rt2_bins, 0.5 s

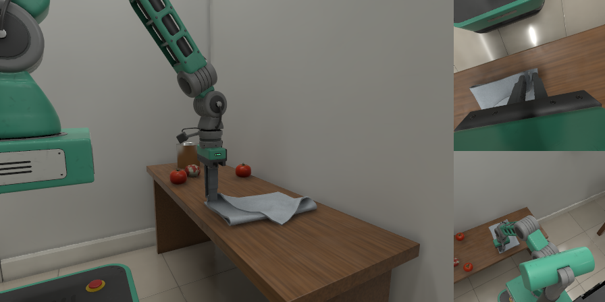R 481 59 34, 0 0 -100, 7 100 0, 18. Camera 179 -619 288, 46 87 -17, 89 -47 -1

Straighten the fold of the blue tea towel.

0 148 93 162 128 127 111 174
